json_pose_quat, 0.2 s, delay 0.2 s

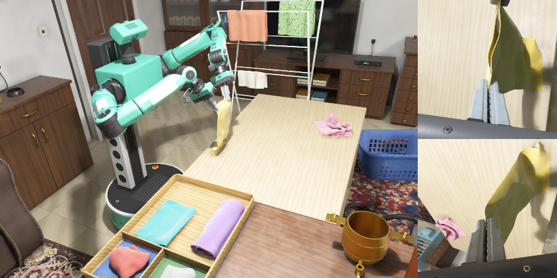R 653 -141 1036, 43 35 -83, -89 -1 -46, 2. L 652 -18 1030, 42 -42 -80, -89 0 -46, 2. Base. Camera 1308 -1328 1668, -44 74 -51, 88 47 -7
{"right": {"position": [0.653, -0.141, 1.036], "rotation": [0.287, -0.710, 0.642, -0.044], "gripper": 0.002}, "left": {"position": [0.652, -0.018, 1.030], "rotation": [0.019, -0.635, 0.706, -0.312], "gripper": 0.002}, "base": [0.000, 0.000, 0.000]}

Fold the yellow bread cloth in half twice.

{"right": {"position": [0.685, -0.140, 1.001], "gripper": 0.000}, "left": {"position": [0.686, -0.018, 0.998], "rotation": [0.019, -0.635, 0.706, -0.313], "gripper": 0.000}}
